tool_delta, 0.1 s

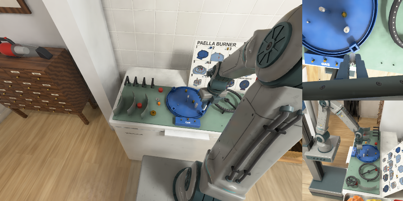R 280 547 398, 0 100 0, 99 0 13, 12. Base. Camera 660, 0 78 62, 100 0 0

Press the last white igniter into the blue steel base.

R537452500500500500488 B500500500
